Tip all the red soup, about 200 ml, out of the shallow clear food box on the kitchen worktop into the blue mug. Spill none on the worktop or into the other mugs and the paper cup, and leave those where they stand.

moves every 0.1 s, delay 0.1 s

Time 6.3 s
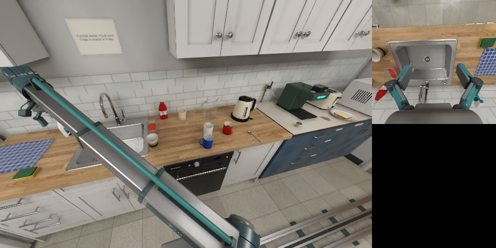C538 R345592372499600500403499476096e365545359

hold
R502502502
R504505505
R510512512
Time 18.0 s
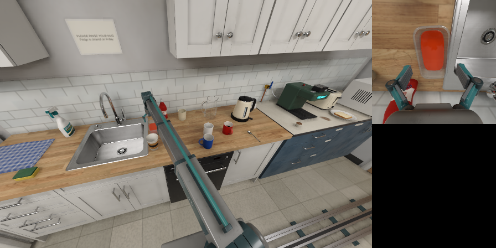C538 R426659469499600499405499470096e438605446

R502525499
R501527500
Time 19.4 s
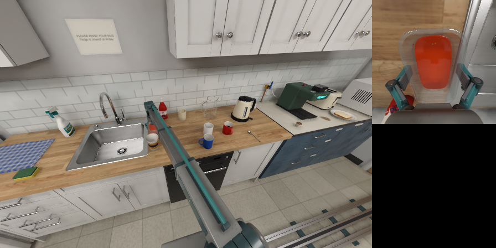C538 R427679469499600499405499469096e438623446

hold
hold
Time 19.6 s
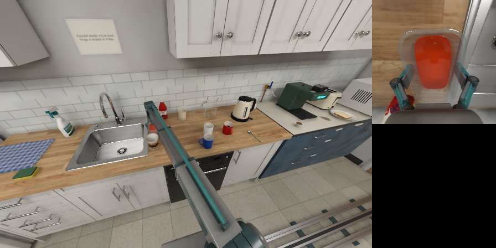C538 R427679469499600499405499469089e438623445

hold
hold
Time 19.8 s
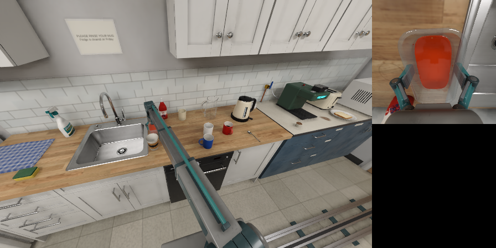C538 R427679469499600499405499469089e438623446

hold
R500498500
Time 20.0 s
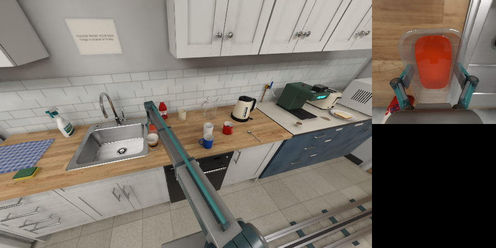C538 R427679469499600499405499469089e438623446

R500494500
R500486500
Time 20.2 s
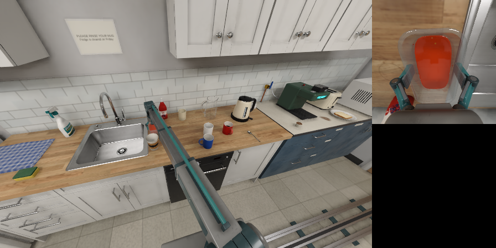C538 R427678469499600499405499469088e438623445

R500478500
R501468499
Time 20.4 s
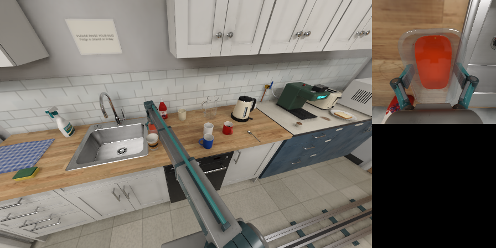C538 R427677469499600499405499469088e439621445

R503461499500499500500
R513456496500497500500
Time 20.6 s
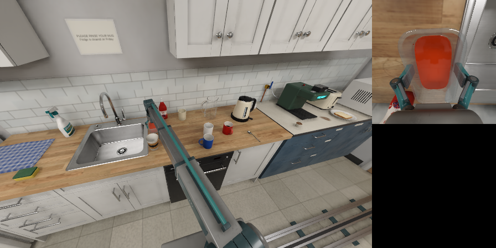C538 R427674469499600499405499469088e438618445

R526456492500495499500
R540462487500494498500
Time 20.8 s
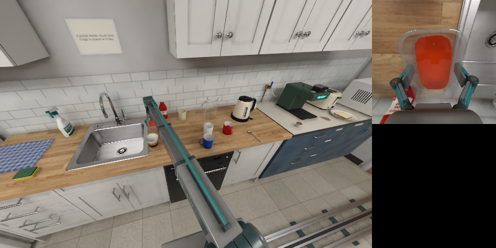C538 R428666468499600499405499468088e439612445

R549468484499492498500
R555476482499491497500
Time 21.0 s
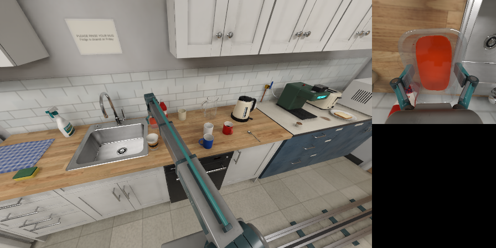C538 R434660467500600499406499465088e444606443

R558480481499490497500
R560485481499490497500
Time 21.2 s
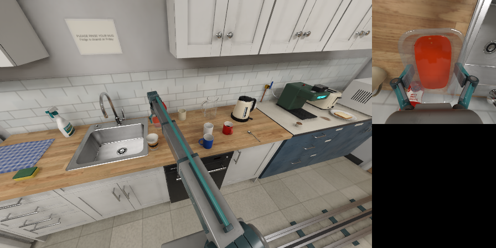C538 R439656465501600499408500462088e451602441

R561487480499490497500
R561489480499490497500
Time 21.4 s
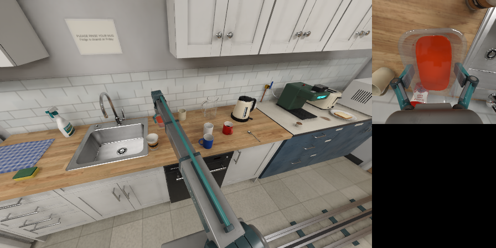C538 R451653461503600498410502455088e459600438

R561491479499490497500
R562493479499490496500
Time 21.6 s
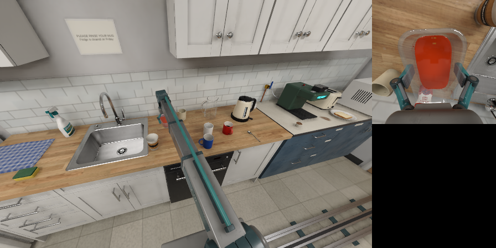C538 R461651458504600498413503451088e467599434

R562495480499489496500
R562495480499489496500
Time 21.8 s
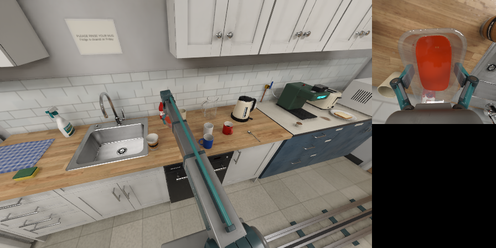C538 R470650455506600498416504446088e475598431

R562495480499489496500
R562495480500490497500
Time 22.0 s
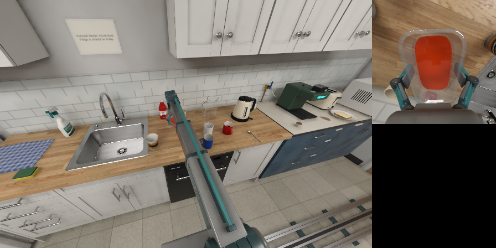C538 R480650452508600498420505441088e483597428

R561496481500490497500
R561497481500490497500
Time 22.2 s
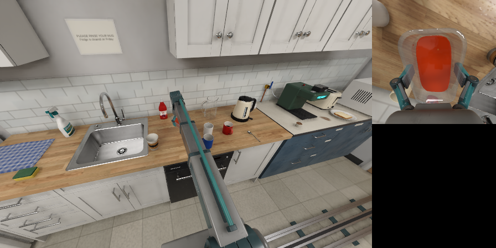C538 R490649448510599498424506436088e491597424

R562497480500489496500
R562497480500489496500
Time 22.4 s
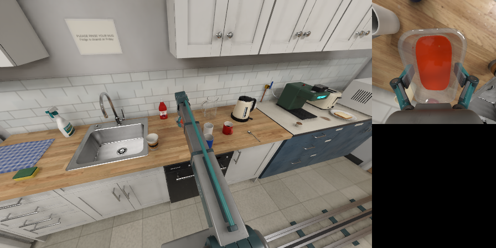C538 R500648446511599499427508432088e499597420

R562497479500489496500
R562497480500489496500
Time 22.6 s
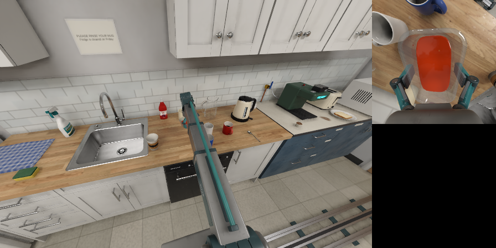C538 R510648442513599500432509427088e506597417

R562497480500489496500
R561497481500489496500
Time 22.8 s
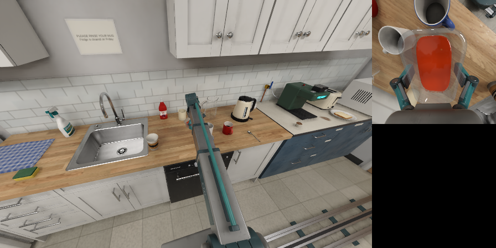C538 R517648440515599500435510424088e514597413

R561496481501489496500
R561496481501489496500
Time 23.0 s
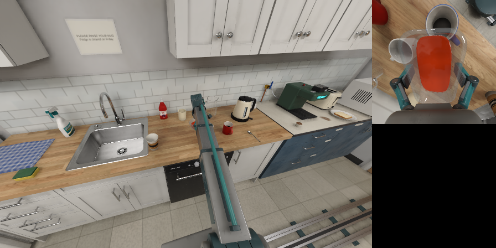C538 R527648437517599501440511420088e522597409

R561496480501489497500
R559497481501490497500
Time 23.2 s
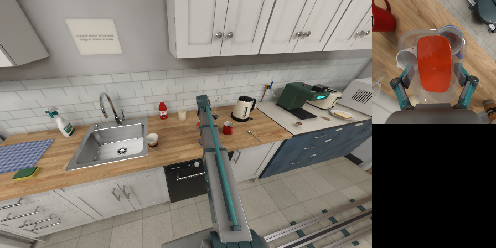C538 R539647433519598503447513416088e529597405

R556498482501490497500
R550498484501491497500
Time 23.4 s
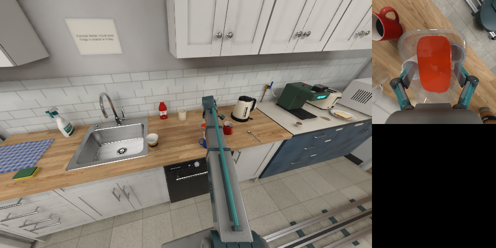C538 R546647431520598504451514414088e537597401

R544498486500492497500
R536498489500494497500
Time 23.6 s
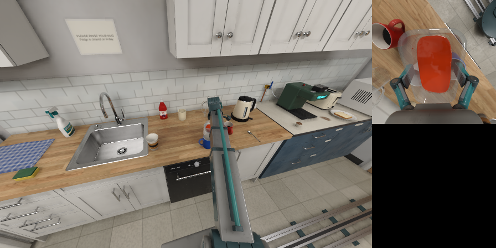C538 R557647427521597506457515411088e544597397

R529498491500495498500
R520499493501496499500
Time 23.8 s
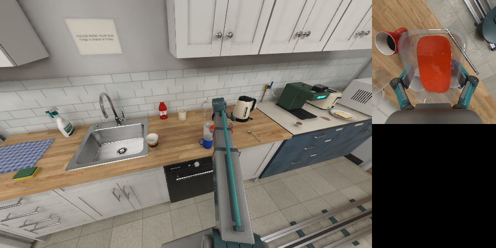C538 R562646426522597507460516410088e549597395

R514499495501497499500
R508499497
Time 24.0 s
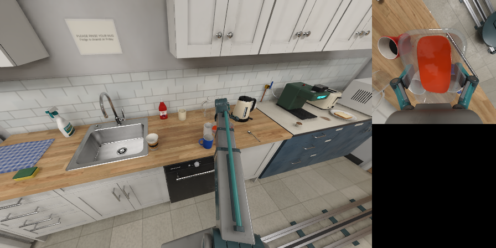C538 R567646424523597508463516408088e552597394

hold
hold
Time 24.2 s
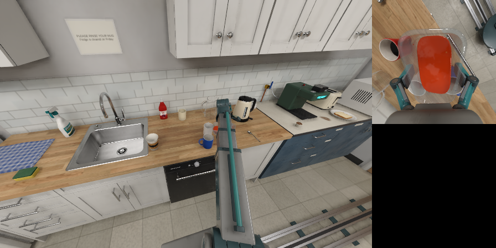C538 R569646424523597509465517408088e553597393

hold
hold
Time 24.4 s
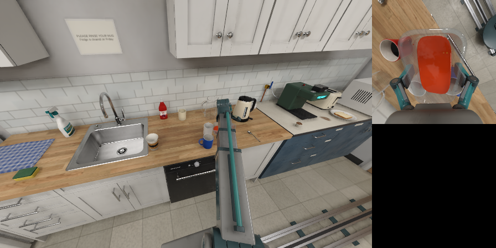C538 R569646423524597509465517408088e553597392

hold
hold
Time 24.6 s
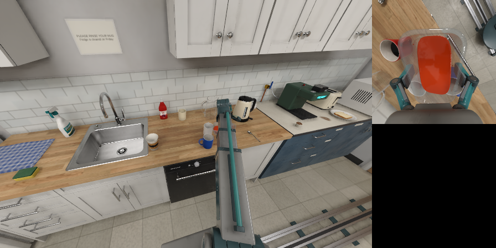C538 R569646423524597509465517408088e553597392

hold
hold
